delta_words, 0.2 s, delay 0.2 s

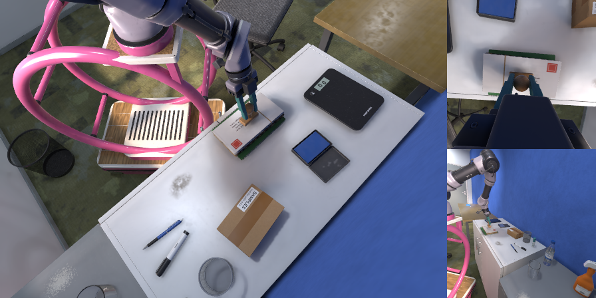R 23 648 420, 17 97 -19, -74 0 -67, 30. Camera 746, -8 91 42, 100 9 0

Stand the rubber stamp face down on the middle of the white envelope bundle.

R left 1 down 10 close 6
